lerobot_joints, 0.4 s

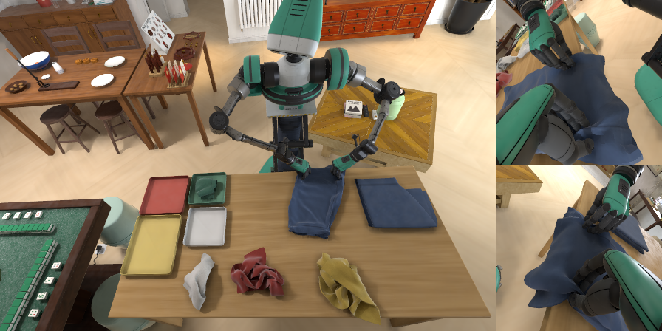R joints 75 37 -107 109 66 -29 -3, 356 31 18, 1 6 -100, 17 98 6, 12, tips 14 35 125, 21 65 126, 4 60 125, -14 52 123, -28 51 109. L joints 12 65 -33 110 95 -55 -66, 359 217 18, 1 -5 -100, -14 99 -5, 17, tips 15 -18 124, 21 -49 125, 4 -52 126, -12 -48 122, -28 -49 109. Torso joints 286. Base. Camera 1131 -152 1108, -61 -8 -79, -1 100 -9
{"right_j1.pos": 75.4, "right_j2.pos": 37.3, "right_j3.pos": -107.1, "right_j4.pos": 108.8, "right_j5.pos": 66.5, "right_j6.pos": -28.6, "right_j7.pos": -2.9, "right_grip.pos": 13, "right_thumb_x.pos": 13.9, "right_thumb_y.pos": 35.4, "right_thumb_z.pos": 125.3, "right_index_x.pos": 21.4, "right_index_y.pos": 64.7, "right_index_z.pos": 126.3, "right_middle_x.pos": 4.0, "right_middle_y.pos": 60.4, "right_middle_z.pos": 125.2, "right_ring_x.pos": -13.6, "right_ring_y.pos": 51.5, "right_ring_z.pos": 123.2, "right_little_x.pos": -27.9, "right_little_y.pos": 51.3, "right_little_z.pos": 109.0, "left_j1.pos": 12.1, "left_j2.pos": 65.2, "left_j3.pos": -32.8, "left_j4.pos": 109.6, "left_j5.pos": 94.5, "left_j6.pos": -55.0, "left_j7.pos": -65.5, "left_grip.pos": 18, "left_thumb_x.pos": 15.2, "left_thumb_y.pos": -18.2, "left_thumb_z.pos": 123.9, "left_index_x.pos": 21.2, "left_index_y.pos": -48.9, "left_index_z.pos": 124.8, "left_middle_x.pos": 3.9, "left_middle_y.pos": -52.2, "left_middle_z.pos": 125.7, "left_ring_x.pos": -12.3, "left_ring_y.pos": -47.6, "left_ring_z.pos": 121.7, "left_little_x.pos": -28.0, "left_little_y.pos": -49.2, "left_little_z.pos": 108.9, "t1.pos": 285.9, "forward.pos": 0.0, "left.pos": 0.0, "turn_left.pos": 0.0}

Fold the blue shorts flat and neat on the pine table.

{"right_j1.pos": 76.0, "right_j2.pos": 37.9, "right_j3.pos": -106.8, "right_j4.pos": 109.6, "right_j5.pos": 66.5, "right_j6.pos": -29.6, "right_j7.pos": -2.3, "right_grip.pos": 0, "right_thumb_x.pos": 18.0, "right_thumb_y.pos": 62.3, "right_thumb_z.pos": 114.2, "right_index_x.pos": 20.3, "right_index_y.pos": 48.5, "right_index_z.pos": 120.3, "right_middle_x.pos": 3.9, "right_middle_y.pos": 53.6, "right_middle_z.pos": 122.2, "right_ring_x.pos": -12.5, "right_ring_y.pos": 54.5, "right_ring_z.pos": 121.1, "right_little_x.pos": -27.9, "right_little_y.pos": 57.0, "right_little_z.pos": 109.0, "left_j1.pos": 12.2, "left_j2.pos": 65.6, "left_j3.pos": -32.4, "left_j4.pos": 109.9, "left_j5.pos": 94.7, "left_j6.pos": -55.1, "left_j7.pos": -64.8, "left_grip.pos": 0, "left_thumb_x.pos": 17.1, "left_thumb_y.pos": -51.5, "left_thumb_z.pos": 115.4, "left_index_x.pos": 19.0, "left_index_y.pos": -33.4, "left_index_z.pos": 117.9, "left_middle_x.pos": 5.0, "left_middle_y.pos": -42.1, "left_middle_z.pos": 121.6, "left_ring_x.pos": -12.3, "left_ring_y.pos": -46.7, "left_ring_z.pos": 121.7, "left_little_x.pos": -27.9, "left_little_y.pos": -48.5, "left_little_z.pos": 108.8, "t1.pos": 285.6, "forward.pos": 0.1, "left.pos": 0.0, "turn_left.pos": 0.0}
